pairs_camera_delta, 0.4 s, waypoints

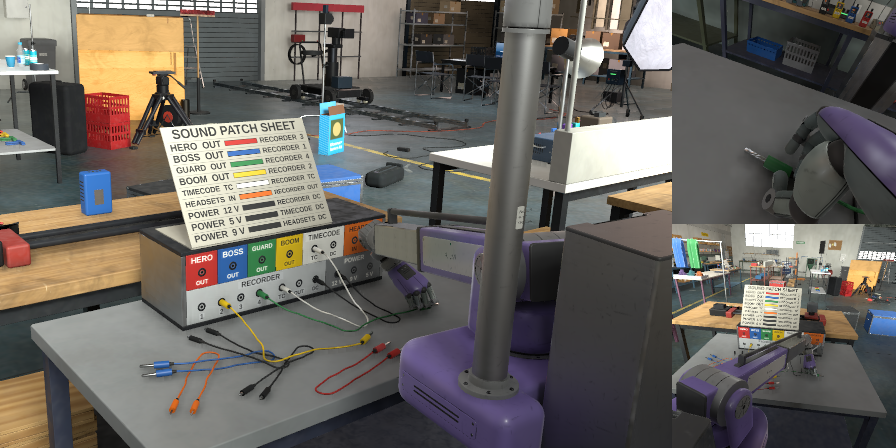R 232 217 1941, 28 83 48, 59 25 -77, 9, tips 18 28 104, 18 68 105, 7 36 86, -8 31 78, -18 32 70. Base. Camera 751, 4 -96 -28

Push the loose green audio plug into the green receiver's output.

position x=+1 y=+9 z=+1 rotation rx=+0.2 ry=-0.5 rz=-0.2 grip=-1 thumb thumb_x=+0 thumb_y=+0 thumb_z=+0 index index_x=+0 index_y=+1 index_z=+0 middle middle_x=+0 middle_y=+0 middle_z=+0 ring ring_x=+0 ring_y=+0 ring_z=-1 little little_x=+0 little_y=+0 little_z=+1 | base forward=+0 left=+0 turn_left=+0.0
